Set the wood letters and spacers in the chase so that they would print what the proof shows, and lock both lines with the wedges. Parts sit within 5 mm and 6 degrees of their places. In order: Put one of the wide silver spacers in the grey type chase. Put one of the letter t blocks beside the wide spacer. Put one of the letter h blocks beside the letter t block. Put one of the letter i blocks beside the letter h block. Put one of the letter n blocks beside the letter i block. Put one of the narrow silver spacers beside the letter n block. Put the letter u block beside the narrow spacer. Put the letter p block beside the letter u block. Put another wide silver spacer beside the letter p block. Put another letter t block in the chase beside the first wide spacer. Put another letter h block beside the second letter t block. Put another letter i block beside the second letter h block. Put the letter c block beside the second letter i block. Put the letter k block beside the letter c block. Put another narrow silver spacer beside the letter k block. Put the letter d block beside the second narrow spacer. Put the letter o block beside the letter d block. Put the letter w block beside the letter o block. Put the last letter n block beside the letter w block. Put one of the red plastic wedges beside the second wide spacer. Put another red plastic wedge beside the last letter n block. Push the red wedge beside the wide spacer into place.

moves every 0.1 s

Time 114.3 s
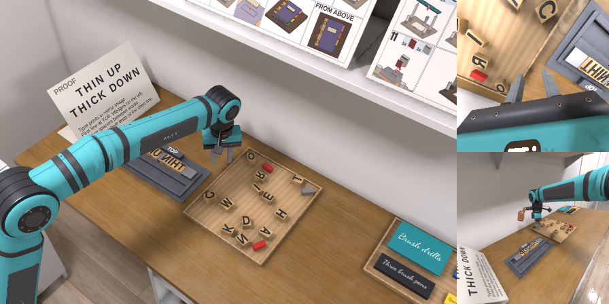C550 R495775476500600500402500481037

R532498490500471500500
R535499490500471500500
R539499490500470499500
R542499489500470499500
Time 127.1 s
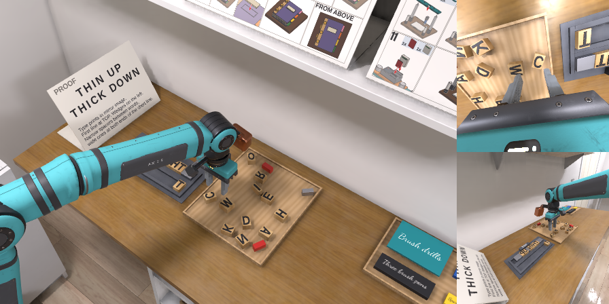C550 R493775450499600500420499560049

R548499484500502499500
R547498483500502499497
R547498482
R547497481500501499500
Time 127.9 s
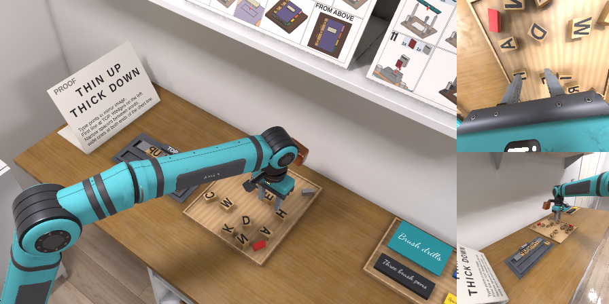C550 R530775437499600500423499563046

R533511487
R518514492
R506516496
R498515499
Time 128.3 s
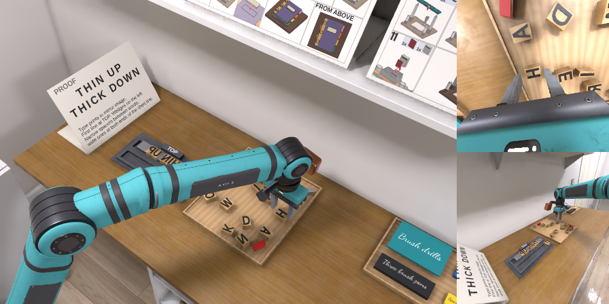C550 R537781435500600500423500564046

R498514500
R498511500
R498508500
hold
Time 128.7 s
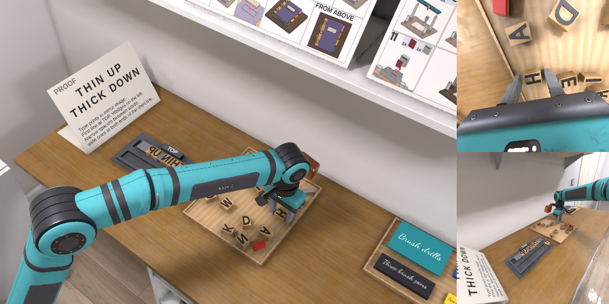C550 R537786435500600500423500564046

R499500500
hold
hold
R499498500500500500495
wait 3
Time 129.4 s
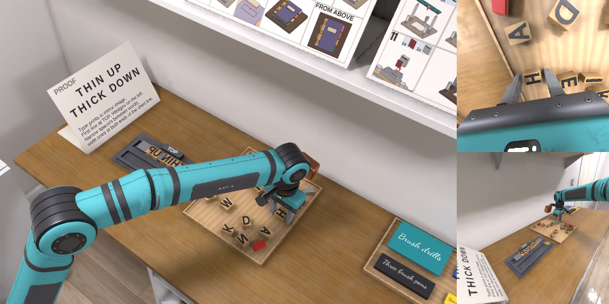C550 R537786435500600500423500564041

hold
R498498500500500500495
hold
R499499500500500500495
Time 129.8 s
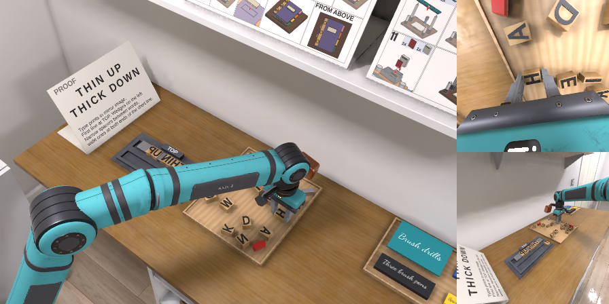C550 R537786435500600500423500564033

R499499499
R499499499500500500495
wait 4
R499492500
R498485500
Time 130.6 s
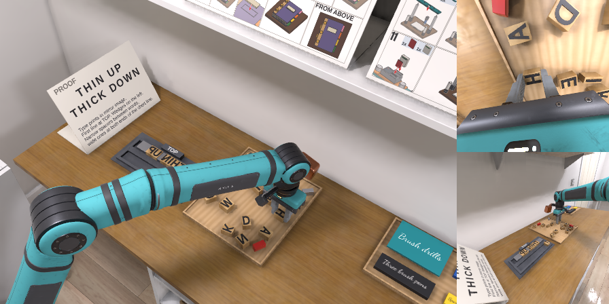C550 R537786435499600500423500564033

R495476501500498499500
R489473502500495499500
R476474507500490500500
R465480511500485500500
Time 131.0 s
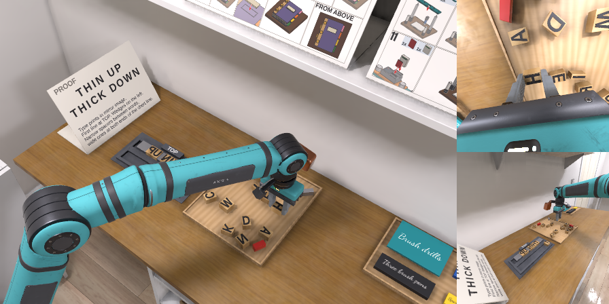C550 R533777436500600500419500559033

R459486514500482500500
R459491515500480500500
R463495514500480501500
R467497514501480501500
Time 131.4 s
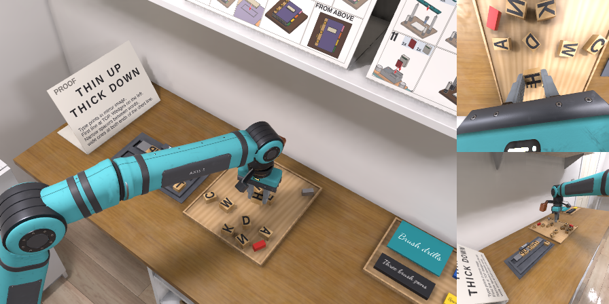C550 R518773441500600499407501537033

R469499513501481501500
R470498512500481500500
R471499510500481500500
R472498509500481500500
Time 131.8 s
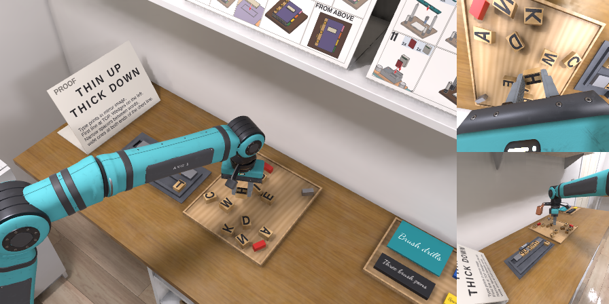C550 R507773446500600500401500511033

R474499509500481500500
R475499509500480500500
R475499509500480500500
R474499509500481501500
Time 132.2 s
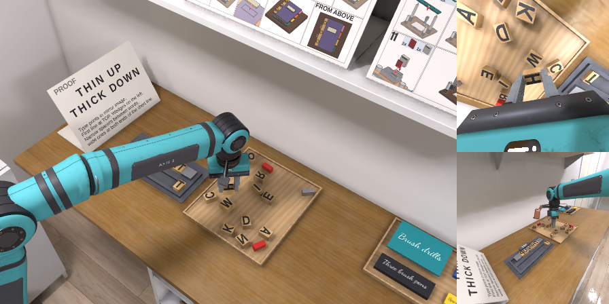C550 R497774449500600500401500485033

R474498509500481501500
R473497509501481500500
R472498510501480500500
R471498510500481500500
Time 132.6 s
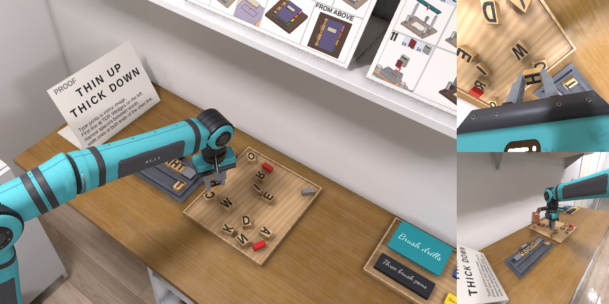C550 R488774452500600500408500460033

R468498512500481500500
R466498512500481500500
R463499513500480501500
R460500513500480501500
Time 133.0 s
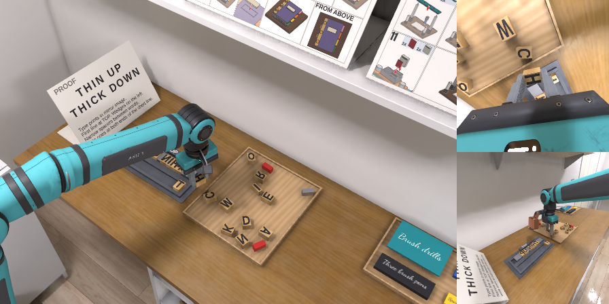C550 R475773457500600500422500438033

R456504514500481501500
R455507514500482500500
R462512513501486500500
R472516510501490500500
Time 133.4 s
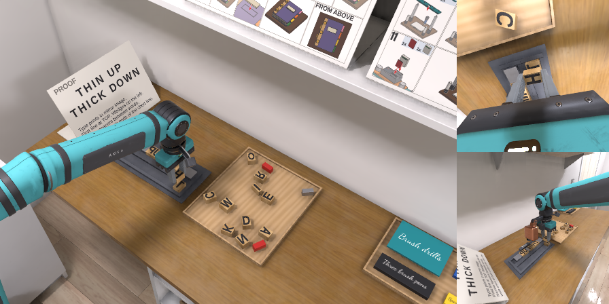C550 R459776462501600500438500421033

R484516505500494501500
R493513502
R498509501
R500505500
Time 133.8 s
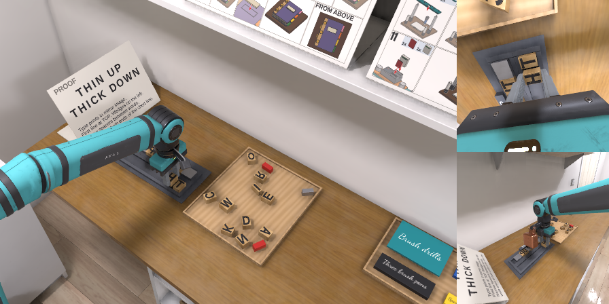C550 R455782464500600500443499418033

hold
hold
hold
R500500500
R501501501
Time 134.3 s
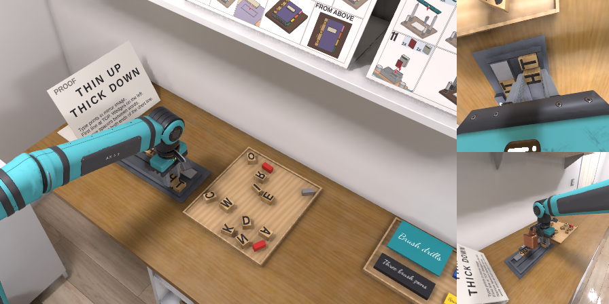C550 R456783464500600500443500418033

R501502501
R500501501
R500500500
hold
hold
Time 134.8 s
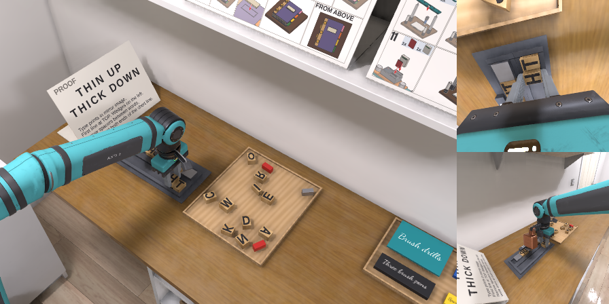C550 R456784464500600500443500418033

R499499499
hold
R499500498
hold
R500501499
R500502499
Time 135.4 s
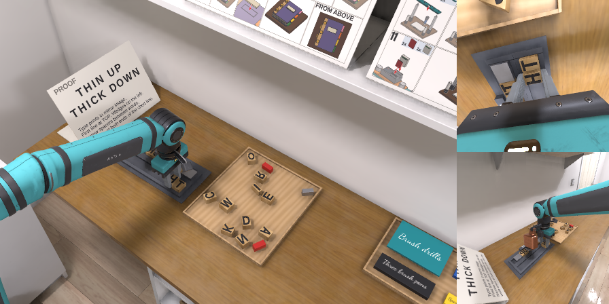C550 R456784464500600500443500418033

R500503499
R500503499
R500502499
R500501499
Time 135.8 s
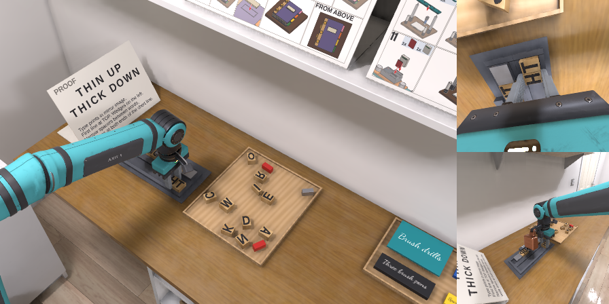C550 R456786464500600500443500418033

R501500499
R501500499
hold
R500500499
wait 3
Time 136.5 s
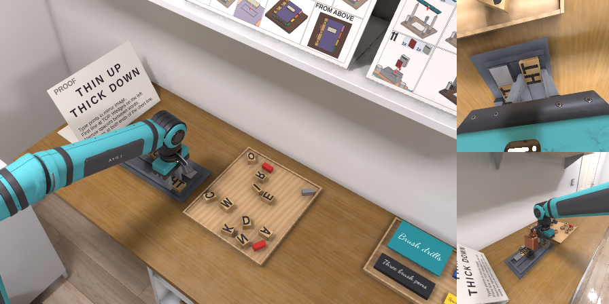C550 R457786463499600500443500418033

R500499499500500499514
R500499499500500499506
hold
hold
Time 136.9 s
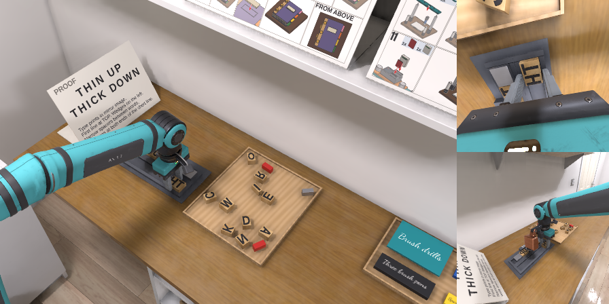C550 R457786463500600500443500418039

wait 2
R499493499
R500486499500500500497
R504478499500501500507
R511474498500501500495
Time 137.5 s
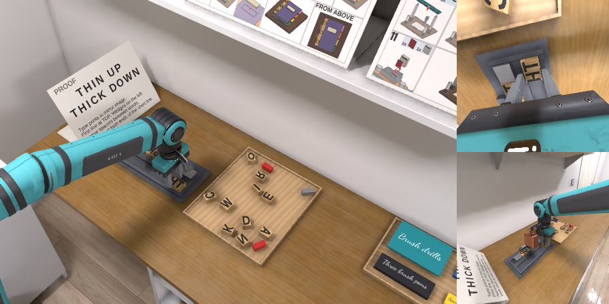C550 R457782463500600500442500418036

R524476497500503500500
R536481496500504500495
R544489496500505500500
R547494495500506500500
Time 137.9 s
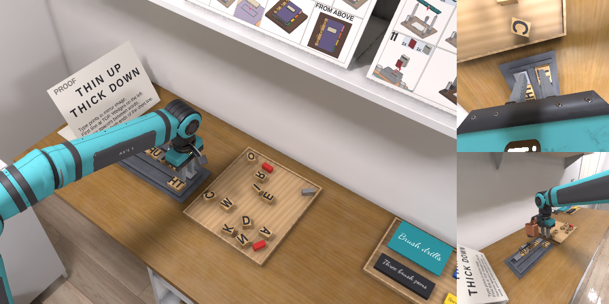C550 R470775462500600500439500421026

R548498495500507500500
R549499494500508500500
R549501494500508499500
R548500494500508499500
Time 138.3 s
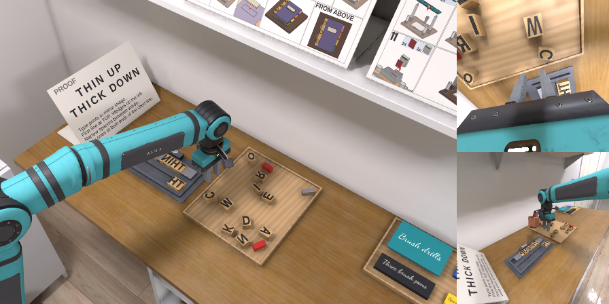C550 R489775461499600500431499428026

R548499494500507499500
R549498494500507499500
R549501494500506499500
R548504494500505499500
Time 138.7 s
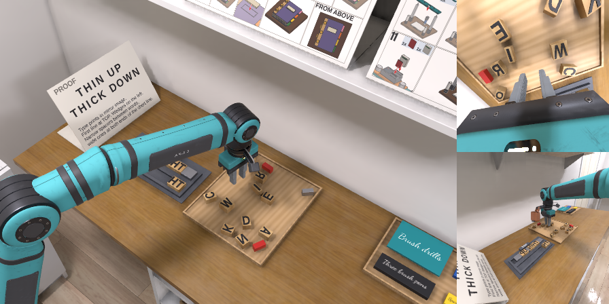C550 R508775459500600500425500434026

R540509496500504499500
R530511497
R515513499
R504513499
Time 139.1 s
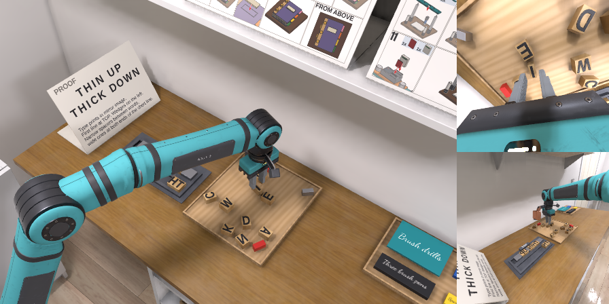C550 R520780458500600500422500437026

R498513499
R498512499
R499510499
R499508500
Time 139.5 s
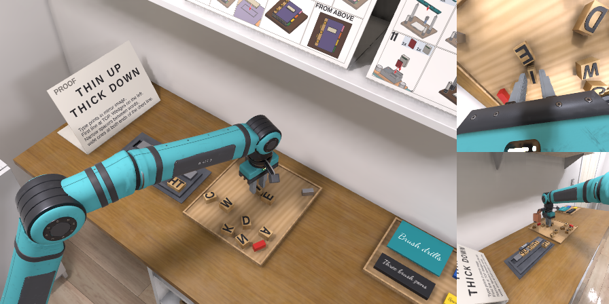C550 R520785458500600500422500437026

R499503500
R499500500
hold
hold
R499498500500501500495
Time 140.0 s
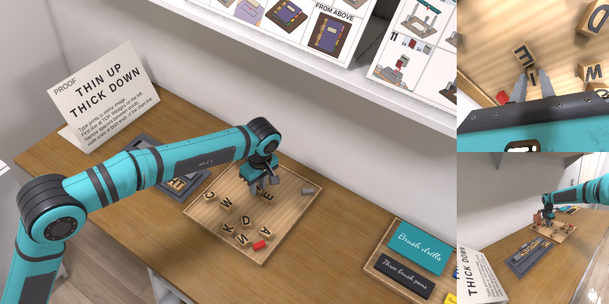C550 R520786458500600500422500437026

hold
R499498500500500500495
hold
R498499499500500500495
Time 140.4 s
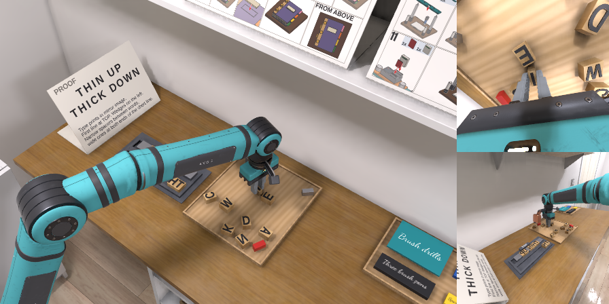C550 R520786458500600500422500437013

hold
R499498499500500500496
hold
R499499500
hold
